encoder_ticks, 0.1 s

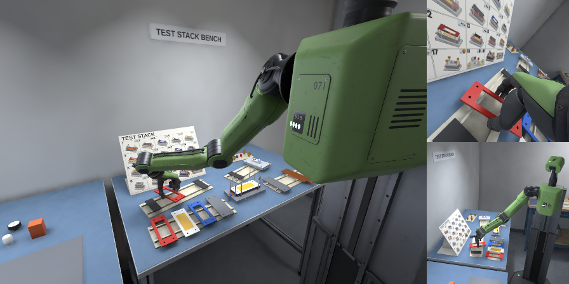R joints 18 33 64 -109 122, 378 -511 48, -3 1 -100, -77 -64 2, 53, tips 15 13 124, 24 81 126, 6 81 125, -10 42 57. Torso joints 829. Base. Camera 359 284 559, -22 -92 -32, -97 23 1
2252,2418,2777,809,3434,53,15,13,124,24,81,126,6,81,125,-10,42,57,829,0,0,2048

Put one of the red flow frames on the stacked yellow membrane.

2218,2414,2848,828,3336,38,15,27,123,23,74,125,6,73,124,-10,42,56,829,0,0,2048
